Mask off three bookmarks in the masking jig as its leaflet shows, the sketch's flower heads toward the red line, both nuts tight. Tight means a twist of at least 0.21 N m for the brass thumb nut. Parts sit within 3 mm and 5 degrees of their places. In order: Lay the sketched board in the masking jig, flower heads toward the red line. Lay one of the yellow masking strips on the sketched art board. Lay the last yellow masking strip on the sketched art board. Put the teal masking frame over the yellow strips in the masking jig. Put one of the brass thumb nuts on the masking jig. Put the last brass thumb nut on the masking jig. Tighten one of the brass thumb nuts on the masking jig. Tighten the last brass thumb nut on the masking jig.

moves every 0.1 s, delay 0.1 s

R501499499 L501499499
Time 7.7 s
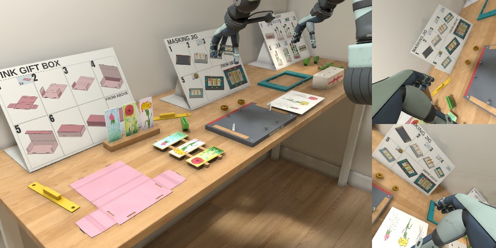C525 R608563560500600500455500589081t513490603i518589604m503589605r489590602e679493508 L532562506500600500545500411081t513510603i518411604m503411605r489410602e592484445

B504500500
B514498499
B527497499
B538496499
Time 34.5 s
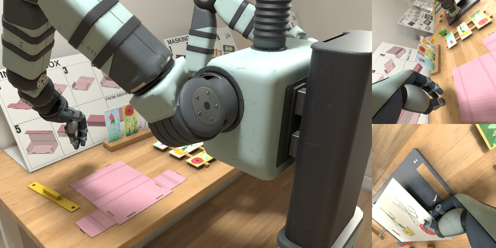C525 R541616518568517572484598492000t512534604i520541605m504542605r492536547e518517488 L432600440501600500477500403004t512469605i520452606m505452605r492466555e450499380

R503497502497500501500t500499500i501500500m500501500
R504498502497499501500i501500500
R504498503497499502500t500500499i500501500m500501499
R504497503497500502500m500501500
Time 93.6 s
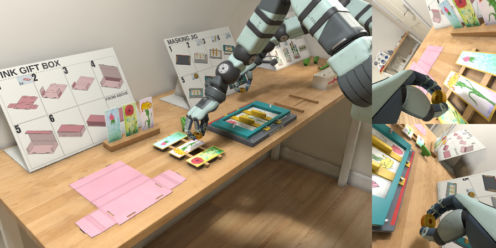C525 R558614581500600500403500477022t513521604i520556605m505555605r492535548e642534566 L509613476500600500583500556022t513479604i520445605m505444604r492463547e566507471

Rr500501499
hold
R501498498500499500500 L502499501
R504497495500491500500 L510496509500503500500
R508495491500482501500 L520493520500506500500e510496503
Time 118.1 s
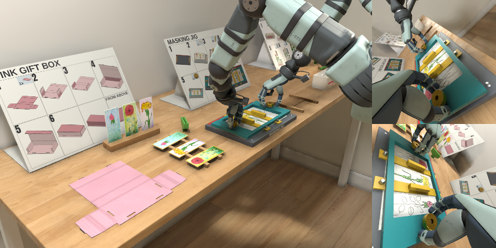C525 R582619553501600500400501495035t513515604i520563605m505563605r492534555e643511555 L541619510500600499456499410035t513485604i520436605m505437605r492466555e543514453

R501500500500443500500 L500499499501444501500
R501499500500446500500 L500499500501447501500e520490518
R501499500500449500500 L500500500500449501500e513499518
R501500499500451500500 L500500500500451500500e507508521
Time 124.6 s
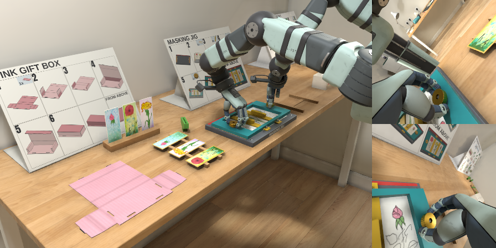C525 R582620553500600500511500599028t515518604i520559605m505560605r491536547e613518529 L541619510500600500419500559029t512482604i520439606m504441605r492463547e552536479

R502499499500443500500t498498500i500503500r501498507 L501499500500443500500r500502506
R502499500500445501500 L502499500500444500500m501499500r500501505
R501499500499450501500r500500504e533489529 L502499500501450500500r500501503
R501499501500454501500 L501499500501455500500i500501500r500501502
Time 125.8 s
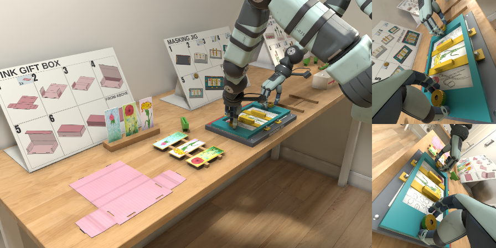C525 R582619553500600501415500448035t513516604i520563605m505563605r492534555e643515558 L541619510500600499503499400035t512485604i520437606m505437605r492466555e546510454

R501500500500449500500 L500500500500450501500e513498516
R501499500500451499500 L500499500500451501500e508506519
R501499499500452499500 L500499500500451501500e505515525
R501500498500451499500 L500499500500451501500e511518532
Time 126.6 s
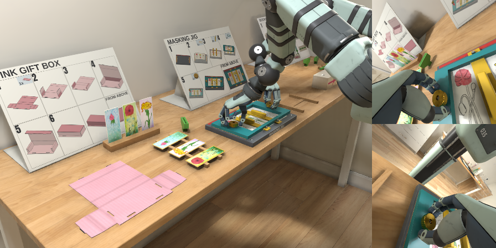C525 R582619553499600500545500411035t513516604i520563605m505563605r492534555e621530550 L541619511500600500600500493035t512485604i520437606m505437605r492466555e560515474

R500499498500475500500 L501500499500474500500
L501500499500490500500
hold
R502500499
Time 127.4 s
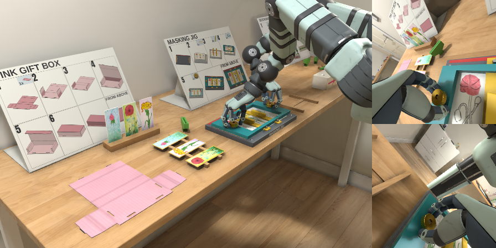C525 R582620553500600500569500428031t513517604i520560605m505561605r492534555e614534544 L541619510500600500597500524030t512483604i520441606m505440605r492466555e564519479

Rt500499500i500495500m500496500 Lt500496500i500502499m500505500
Rm500496500 Lt500499500i500504499m500501500
Rt500502500i499498500m501500500 Lt501492498i499507498m500504498r500500499
Rt501511498i499495498m500498499r500500499 Lt501484496i499511498m500507497r500500497
Rt501518496i499492498m500495498r500500497 Lt501484495i498511497
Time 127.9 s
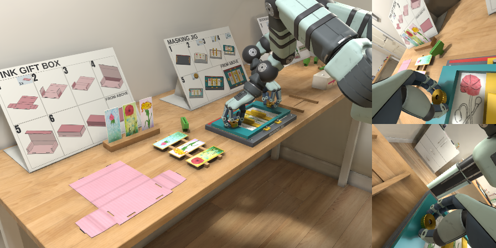C525 R582619553500600500569500428026t513517605i520556606m505557605r492534555e614534544 L541619510500600500597500524025t513480605i520443606m505442605r492466555e564519479

Rt502521494i499489496m499492497 Lt501483495i498512497m499508497
Lr500500498
R501499499500510500500t502518495i498488497r500500498 L501499499500510500500m499509497r500500498
R501499499500523500500t501514497i498491498m500496499r500500498 L501499499500523500500t501483495r500500498
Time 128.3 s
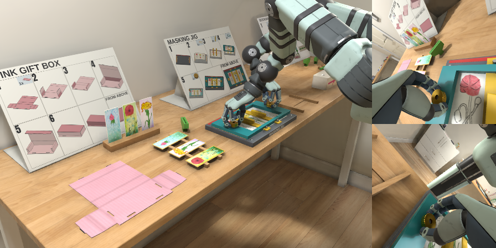C525 R582620553500600500569500428022t512520604i521555605m505555604r492534552e614534544 L541620510500600500597500524022t513479604i520444606m505443605r492466552e564519479

R502499499500538500500r500500498 L501499499500538500500r500500498
R501499499500549500500t503514497r500500498 L501499499500549500500t501481494i499512496r500500498e477486472
R501499498500552500500t504515496m500495498r500500498 L501499498500553500500r500500498
R501499498500551500500t505517496i498490497m500494498r500501498 L501500498500551500500r500499498e473488462
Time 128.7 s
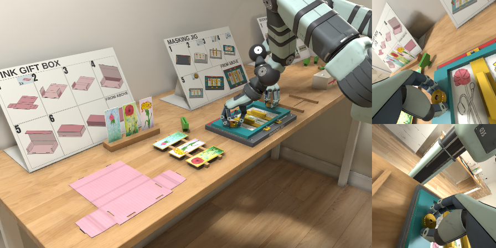C525 R582620553500600500536500407023t511520604i520555606m505556605r492534550e622530552 L541619511500600500599500484022t513479604i520444606m504444605r492466550e559514472

R501499499500550500500t504518495i498489497m500493498 L501500498500549500500e484485467
R501499499500549500500t504519495r500501499 L501500498500548500500e491488475
R501500499500549500500r500501499 L501500499500549500500e491495481
R502500499500550500500t504518495 L500499499500551499500r500499499e483505480
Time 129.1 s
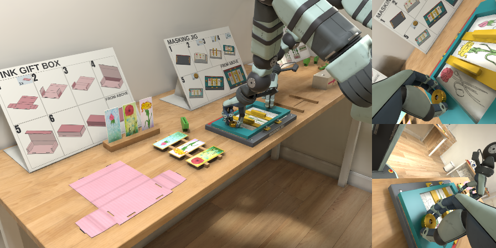C525 R582620553500600500464500407022t511520604i520555606m505556605r492535548e634521557 L541620510500600500563500423022t513479604i521445606m505443605r492465548e552508459

R502500499500553500500t504517496i499490497m500494498r500501499 L500499499500554499500
R502500499500555500500 L500500499501556499500
R502500499500556500500t505516496 L500500499501557500500
R502500498500556500500t505515496 L500500500500557500500
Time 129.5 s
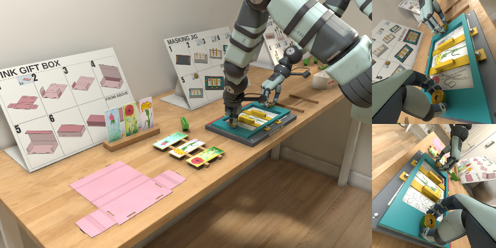C525 R582620553500600500406500465022t511521604i520555606m505556605r492536547e643514558 L541620510500600500485500401022t512479604i521445605m505444605r492464547e545511452

R502500498500555499500t505514497i498491497m500494498e482489482 L500500500500555500500
R502500498500550500500t505513497e479497484 L500500500500551500500
R502500498501547500500e470499478 L501500500500547501500
R502500498500545500500t505514496i498489497 L501499500499545501500
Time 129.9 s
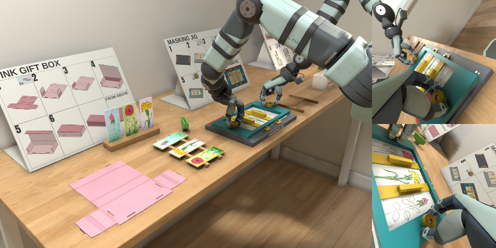C525 R582620553500600500405500532023t511521604i520556606m505556605r492536547e639510552 L541620510500600501425501434022t513479604i521445605m505444605r492464547e542520458

R502500498500546499500t504515496m500493497 L501499500499546500500t500482495
R501500498500548499500 L501500500499548500500
R501500498501552499500t503516495i498487496 L501500500500551501500
R501500498501555500500 L501500500500555501500
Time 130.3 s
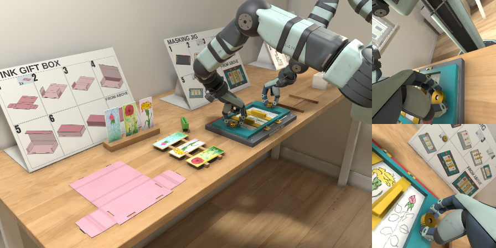C525 R582620553500600499452501588022t513521604i520556606m505556605r492536547e623510538 L541620510500600500400500502022t513479604i521445605m505444605r492464547e544529468

R501500498501557500500t502517495m499493497 L501500501499557501500
R501500498500557500500t502518495 L502500501499556501500
R501500498500550500500t503519494m500492497 L502500501499549501500
R501500498500539500500i499487496 L502499501499539501500
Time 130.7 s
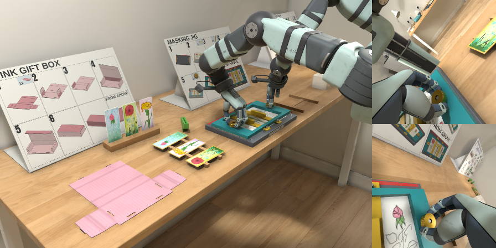C525 R582620553500600500529500596022t513521604i520556606m505555604r492536547e612519529 L541620510500600501432500573022t513479604i521445605m504444605r492464547e553537480

R501500498500523500500 L502499501500523501500
L502499500500509500500
L502499500500502500500
hold
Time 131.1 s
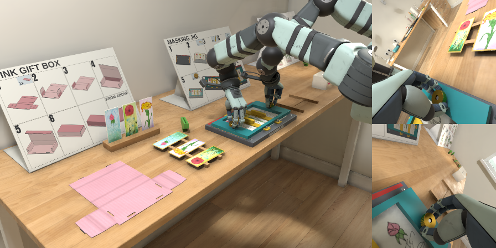C525 R582620553500600500562500578022t513521604i521556606m506556604r492536547e609524528 L541620510500600500463500593022t513479604i521445605m504444605r492464547e561538485

Rt502514496i498489497m499494498 Lt500485496i498508498m501506498
Rt501505499i499496499m500498499 L502500500500499501500t500494499i499503499m500502499
R501499499499498500500t500499500i500501500m501500500 L502500500500498501500t500501500i501500500m499500500
R501500499499492500500m500501500 L502499500500493500500i501500500m499500500
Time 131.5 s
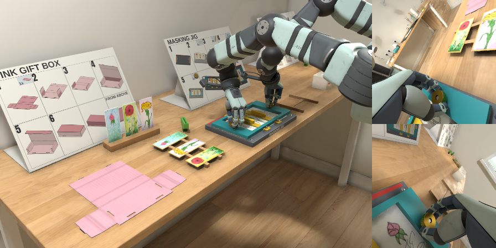C525 R582620553500600501562500578023t513521604i521556606m505556605r492536547e609524528 L541620510500600500463500593023t513479604i520445606m505443605r492464547e561539485

R501500499500485500500t500499500 L502499500500485500500t500501500i500500499m500499500
R500500499500469500500i500501500m500501500 L501500499501468501500t500501500i499499500
R500499500500452500500t500498500i500502500m500503500 L501500499501452501500t500503500i499498500m500498500
R501499500500444500500t500495500i499507499m500506500r500499502e519477512 L501499499500444500500t500505500i499493500m500495500r500501502
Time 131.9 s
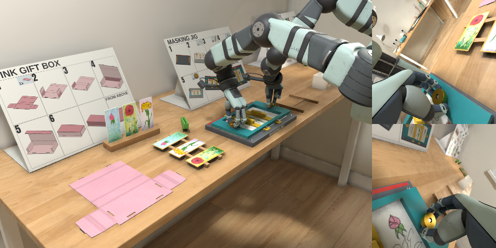C525 R582620553500600500542500591026t513519604i521559606m505558605r492536547e611521528 L541620510500600500442500582026t513481604i521443605m504442605r492464547e556538482

R502499499500443500500i499505499m500506500r500498505 L501499499500443499500t500504500i499493499r500501504
R502499499500444501500t500498500m500503500r500498506 L501499499500444500500t500502500i499496500m501497500r500501506
R501499500500446501500i499500500r500499505 L502499499500446500500
R501499500500450501500r500500504e531488526 L502499500501450500500i500501500r500501504
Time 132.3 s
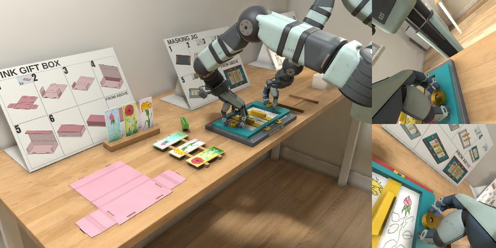C525 R582620553501600500463500593036t513515604i521564605m506564605r492534551e620511534 L541620510500600500401500514036t513485604i520436605m505437605r492466551e545531470

R501499501500454501500 L501499500501454500500r500501503
R500498500500456500500e535500533 L500499499500457500500
R501499501500456500500 L500499500500456500500r500500501
R501500501500454500500 L501499500500455500500
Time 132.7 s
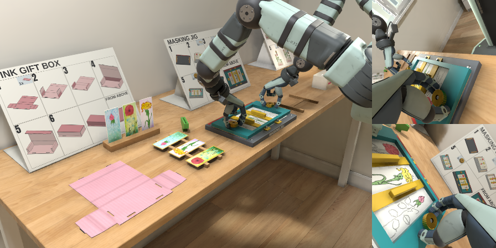C525 R582620553501600500413500549035t513516604i520563605m506564605r492534555e634508546 L541620510500600500415500447036t513485604i520437605m505437605r492467555e543521460

R501500501499451500500 L501499500501452501500
R500499500499446500500 L501499500501447501500
R500499500500443501500 L500499499500444500500
R500500500500443501500 L500499499500444500500
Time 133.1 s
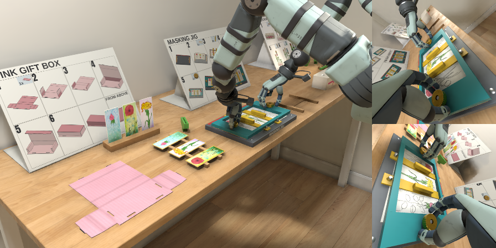C525 R582620553501600500402501481035t513516604i520563605m506564605r492534555e644513557 L541620510500600500470500405036t513485604i520437605m505437605r492467555e544513453

R501500500500445500500 L500500499500446501500e520488516
R501500500500448499500 L501500500500449501500e514496516
R501500500500451499500 L500499501501451501500e508505518
R501500499500451500500 L500499500501451501500e506513524
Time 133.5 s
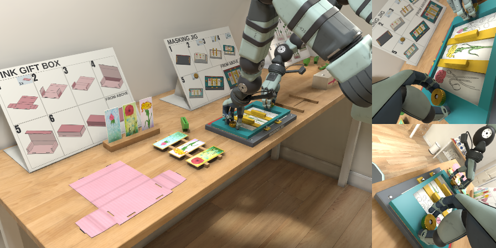C525 R582620553499600500437500422035t513516604i520563605m506564605r492534555e637520557 L541620510500600499537499407036t513485604i520437605m505437605r492467555e551508457

R501499498500452500500 L500499500500451501500e515515534
R501499499500449500500 L501499500500449500500
R501499499500446499500 L501499501500445500500
R502500499500449499500 L501500500500447500500
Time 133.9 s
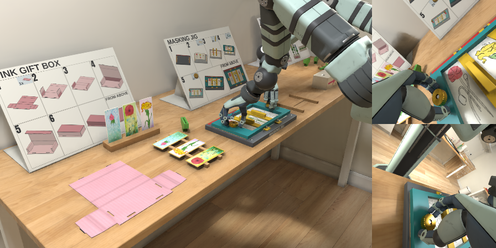C525 R582620553499600500503500400035t513516604i520563605m506564605r492534555e625528553 L541620510500600500588500452036t513485604i520437605m505437605r492467555e557512469

R501500498500458500500 L501500500499456500500
R500499498500472500500 L502500499499471500500
R500499498501488499500 L502500499500487500500
hold
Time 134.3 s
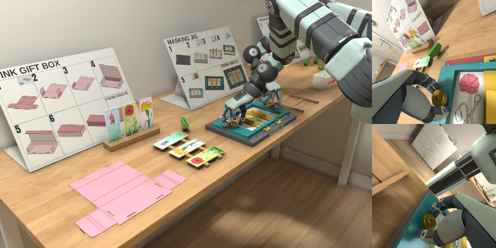C525 R582620553499600499568500426035t513516604i520563605m506564605r492534555e615534545 L541620510500600500598500521036t513485604i520437605m505437605r492467555e564518479

R502499499500500500500
L501500499500500500500
hold
hold
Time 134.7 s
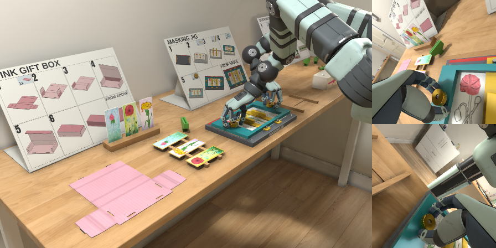C525 R582620553500600499570500428035t513516604i520563605m506564605r492534555e614534544 L541620510500600500597500524036t513485604i520437605m505437605r492467555e564519479

Rt500503500i500496500m500497500 Lt500496500i500503500m500504500
Rt500507500i500493500m500493500 Lt500493500i500507500m500505500
Rt499509500i500493500m500490500 Lt500490500i500510500m500505500
Rt499499500m500496500 Lt500496500i500504500m500505500
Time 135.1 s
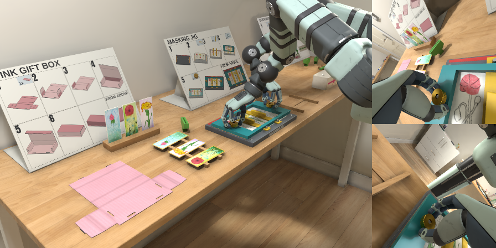C525 R582620553500600499570500428028t513519605i520559605m506559605r492534555e614534544 L541620510500600500597500524027t513481604i520441605m505440605r492467555e564519480

R501500499i500495500m500496500 Lt500501500i499500500m500501500
Rt501512497i499495498m499496498r500500499 Lt501489497i499505498m500506498r500500499
Rt502524493i499490497m499491496r500500497 Lt502478493i498511497m500511496r500500498
Rt503531489i498487495m499488494 Lt502480494m499510496r500500497
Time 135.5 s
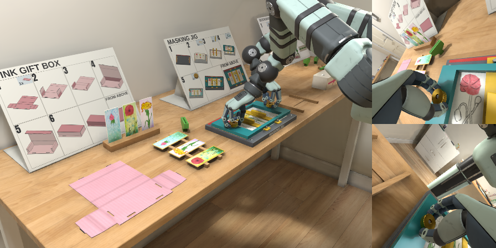C525 R582620553500600499570500428024t513518604i520556605m505555605r492534555e614534544 L541620510500600500597500524025t513479604i520442605m505441606r492466555e564519479

R501499499500508500500t503528490 L500499500500508500500t501481494i498511497m499511496
R501499498501521500500t503528490i498485495m500487495r500500498 L500499499500521500500r500500498
R502499498501537500500r500500498 L500499499500537500500r500500498
R501499498500550500500r500500498 L501499499500550500500t501480493r500500498e479486473
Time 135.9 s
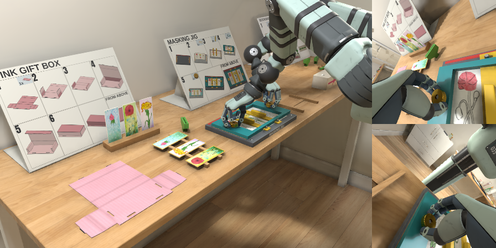C525 R582620553500600500554500416021t512521604i520555605m505555604r492534551e616533546 L541620510500600500600500504022t513478604i519443605m504443605r492466552e564517478

R501500499500554501500 L501499499500553500500
R501499499500551501500t505527490i497488496m500488495r500500498 L501499499501551500500r500500498
R501499499500547500500t505526491m500489496 L501500499501547500500r500500498e473492462
R501500499499546500500t505525491i498489496r500501498 L501500499500546500500r500499498e486490472
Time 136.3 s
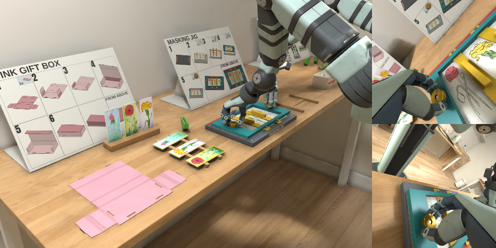C525 R582620553500600500483500401021t511521604i520555605m505555605r492534549e628526554 L541620510500600500577500436022t513477604i519443605m504443605r492466550e553512465

R502500499500547500500 L501499499500547500500t501478492i499512497m501511496e489494477
R502500499500548500500t505524492i498489497m499490496e527484507 L501499500500549500500t502474490i499514496m500513495
R501500499500552500500 L500499500500553500500t502472489m500514494r500499499
R501500499500556500500t506523492r500501499 L501500500501557500500
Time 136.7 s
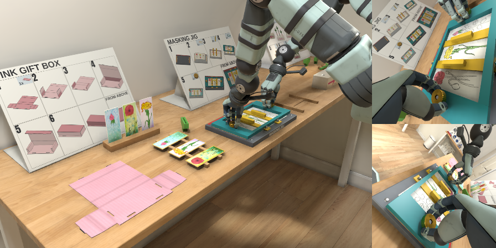C525 R582620553500600500424500435022t511521604i520555605m505555605r492535548e639518558 L541620510500600499520499402021t513478604i520444605m505443605r492465548e547509453

R502500499500559500500 L501500500501560500500t502472489m500513495
R502500499500558500500 L501499500500559500500t502473489r499499499
R502500499500553500500 L501499500500554500500
R502500498500549500500e475493478 L501499500500550500500
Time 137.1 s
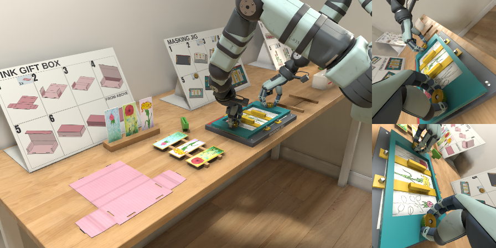C525 R582620553500600500401500512022t512522604i520556605m504555605r492536547e643512555 L541620510500600500441500419021t513478604i521444605m504444605r491464547e541516451

R502500498500545500500e471497477 L501499500500545500500t502474490m501512495
R502500498500540500500 L502499500500540500500
R502500498501538500500i498487496 L502499500500537501500t501477492i498512497m501511496
R502500498501537499500 L502499499500537501500t500480493i498510497m500509496
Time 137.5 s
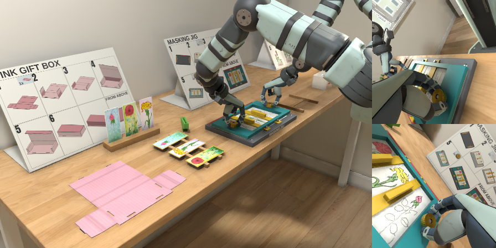C525 R582620553499600500426500567022t511522604i520556606m505556605r492536547e632509546 L541620510500600501405500469021t514478604i521444605m505443605r491464546e541523460

R502500498500537499500 L502499499499537500500
R502500498500538499500 L502500499499537500500t498478492i498511496m500510496
R502499498500538499500t508522493m500487495 L502499499500536500500t498476491i498512496m500511496
R502499498500538500500 L502499499500537500500t497475491i498514496
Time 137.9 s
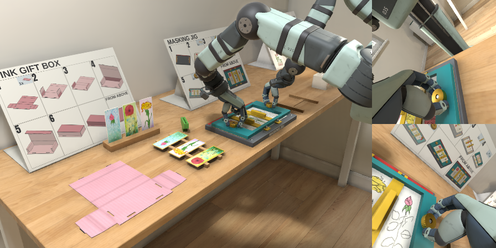C525 R582620553500600500463500593021t508522604i520556605m505556605r492536547e620511533 L541620510500600500401500515021t516477604i520443605m505444605r491464546e545530469

R502500498500537500500t511521493 L502499499500537501500t495474490m500511496
R502500498500538499500 L502499499500536501500
R501499497500538499500t515521494 L501499499500536500500t491475490i498515495
R498499497500537500500t515520494m499492497 L502500500500537500500
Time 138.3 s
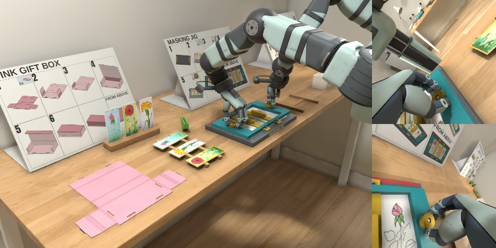C525 R582620554500600500515500599019t506523603i520556605m506553604r492536547e613516528 L541620510500600500422500562019t520476604i520444605m505444605r491464546e551535478

R497499498499533501500t515518495m499493497 L503500502500533500500t488477491i499510497
R496499499499526501500t516515496i498489497m499496498 L504499503500526500500t486479491m500510496
R495499500500516501500t515512497i499491497m500498499 L504499503501516500500t494481493
R497499500500507501500t514511497 L506500503501507500500t494481493i499508498m499512496
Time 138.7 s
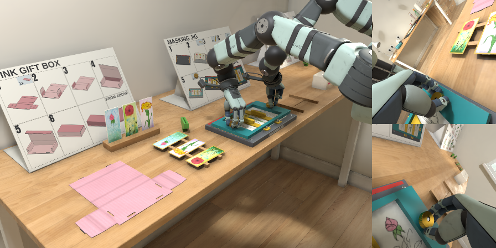C525 R583620553501600500560499580017t507525603i519557606m505552604r492536547e609522527 L540620509500600499460501592013t521472603i520449604m505444605r491464546e560537485

Rt513510497i499487496 Lt494484494i499506498m499511496
Rt513511497 Lt492487496m500510497
R497500501t510511497i498488497 L505499503501500499500t492491498i499504499m500508498
Rt505505499i499495499m500498499 Lt491492498i499503499m500507498
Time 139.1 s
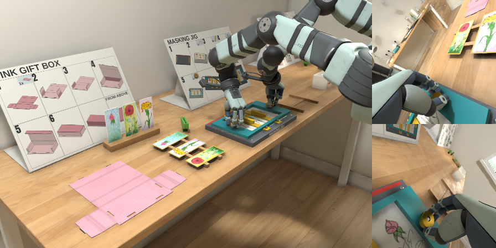C525 R583620553501600500562499578017t508525603i520557605m505553604r492536547e609523527 L540620509499600499463501593012t523471603i520449604m505444605r491464546e562537486

R497499501500499501500t501500500i500501500m500501500 Lt491493498i499502499
R497499501500494500500t501499500 L506500503t491495499m500506498
R498500501499488500500i500501500m500501500 L506500503t491497499i500501500m500505498
R499500501499474501500t502499500i500501500
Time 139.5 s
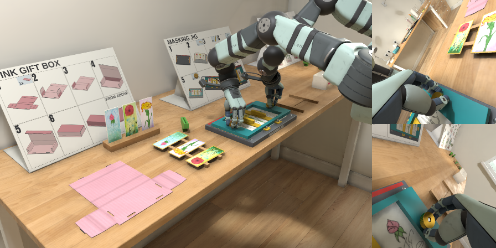C525 R582620553501600501558499581022t506523603i520559606m505555605r492536547e609523526 L540620509500600499464501593014t523472604i520448604m505444606r491464546e562537486

R500500500499460501500t502498500i500502500m500501500 Lr500500501
R500499500500452500500t503494501i500505500m500505500r500499502e514481507 Lt491495499i499503499m500506498
R501500499500451500500t504493501m501507500r500499504 Lt491494498m500507498
R501500499500457500500t504495501i500502500m501507500r500499504
